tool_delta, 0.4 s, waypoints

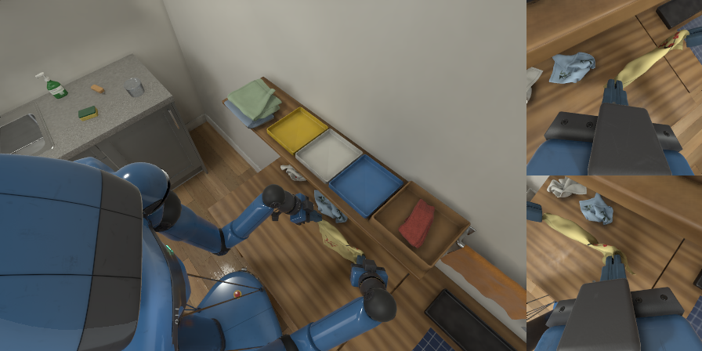R 246 895 222, 10 74 66, 99 0 -15, 2. L 120 895 379, 67 74 -4, -5 0 -100, 2. Base. Camera 1138, -7 84 54, 100 9 0

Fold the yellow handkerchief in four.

R478505532500497500502 L478495532501496500498 B500500500
